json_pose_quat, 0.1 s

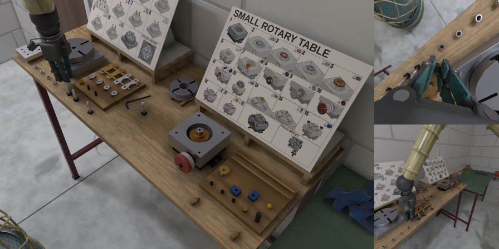R 636 18 908, 0 0 -100, 86 51 0, 15. Base. Camera 181 -946 1650, 53 45 -71, 65 -76 0
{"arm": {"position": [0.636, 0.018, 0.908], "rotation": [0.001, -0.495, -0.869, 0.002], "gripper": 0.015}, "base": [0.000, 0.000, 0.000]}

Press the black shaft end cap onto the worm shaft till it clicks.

{"arm": {"position": [0.636, 0.018, 0.915], "gripper": 0.000}}
